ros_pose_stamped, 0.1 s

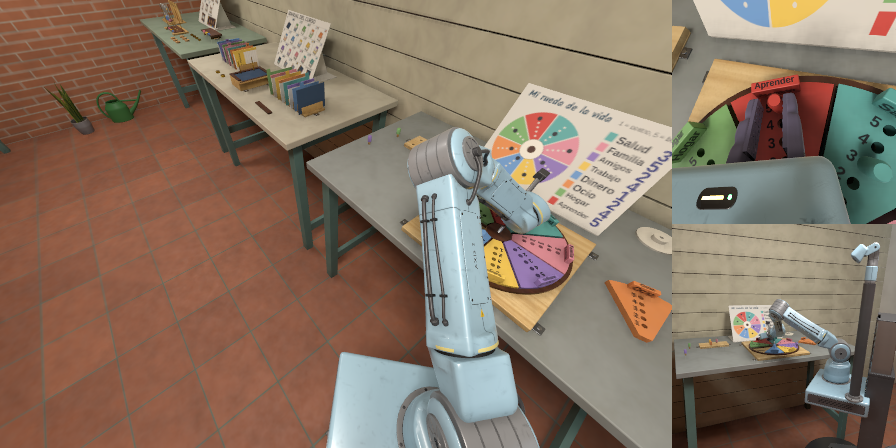R 665 -236 906, 82 -31 -48, -35 -94 1, 23. Base. Camera 17 197 1448, 64 11 -76, 16 -99 0
pose: {position: {x: 0.6649, y: -0.2357, z: 0.9059}, orientation: {x: 0.847, y: -0.151, z: 0.502, w: 0.094}}
gripper: {position: 0.0234}
base: {forward: 0.0000, left: 0.0000, turn_left: 0.000}

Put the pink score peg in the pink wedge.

pose: {position: {x: 0.6637, y: -0.2361, z: 0.9440}, orientation: {x: 0.846, y: -0.151, z: 0.503, w: 0.093}}
